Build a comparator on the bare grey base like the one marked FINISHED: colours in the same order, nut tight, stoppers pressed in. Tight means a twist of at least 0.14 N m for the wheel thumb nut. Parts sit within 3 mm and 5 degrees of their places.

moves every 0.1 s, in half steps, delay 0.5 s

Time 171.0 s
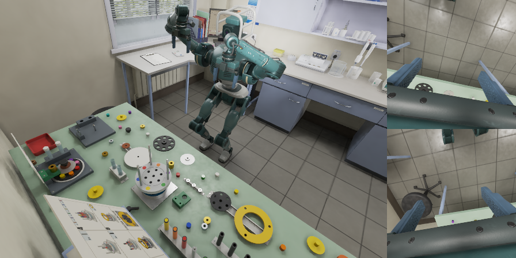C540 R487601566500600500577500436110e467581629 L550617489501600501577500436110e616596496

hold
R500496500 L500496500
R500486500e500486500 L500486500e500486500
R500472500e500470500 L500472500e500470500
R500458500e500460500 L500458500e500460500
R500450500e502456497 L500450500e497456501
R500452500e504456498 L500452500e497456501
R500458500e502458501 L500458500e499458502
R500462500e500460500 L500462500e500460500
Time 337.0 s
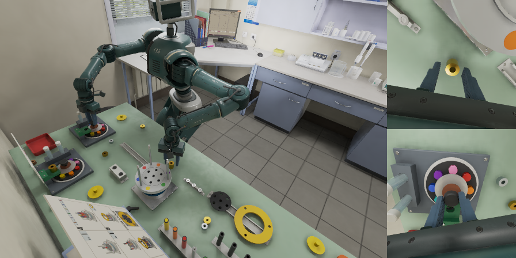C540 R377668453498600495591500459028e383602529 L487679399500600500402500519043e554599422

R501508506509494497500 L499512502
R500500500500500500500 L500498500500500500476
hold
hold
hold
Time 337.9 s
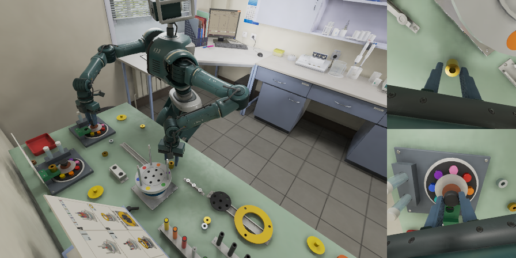C540 R377668453498600497592500461028e384602528 L487680399500600500402500519029e554599422

hold
L500502500500500500517
hold
R500500500498500499500
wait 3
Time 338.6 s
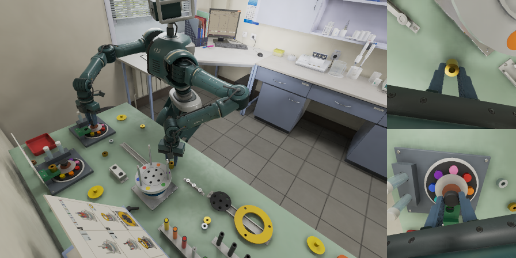C540 R377668453498600497592500461028e384602528 L487680399500600500402500519025e554599422

R500500500502546497500 L497474501
R501500503504590493500 L497448501
R501500503503604492500 L500442500e512498515
R501500503502604494500 L500446500e508506513
R502500501499606497500 L500458500
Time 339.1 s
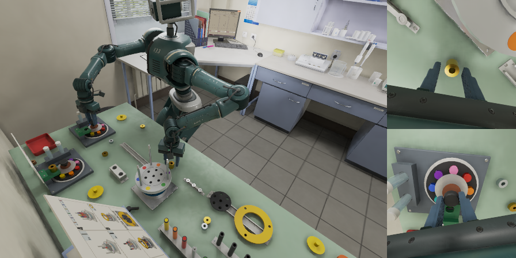C540 R377668453498600497592500461028e384602529 L487680399500600500402500519042e554599422

R502500501499606497500 L500472500
R502500501499606497500 L500486500
R502500501499606497500
R502500501499604497500
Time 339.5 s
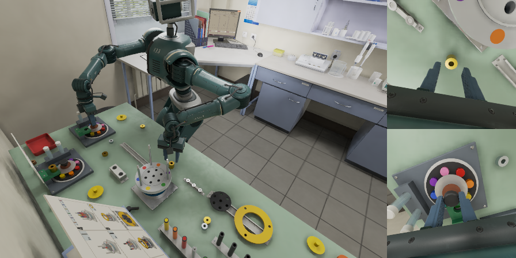C540 R377668453499600499559500419028e385602527 L487671399500600500402500520042e556598424

R502500501499604497500
R502500501501606498500
R502500501501606498500
R502500501499606497500
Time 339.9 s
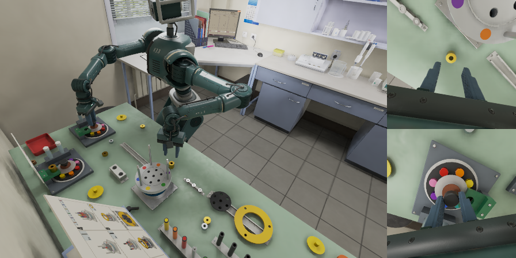C540 R377668453500600500482500402028e385602527 L487664399500600500402500520042e557599425

R502500501499606497500
R502500501501606498500
R500500500501604496500
R500500500499604497500
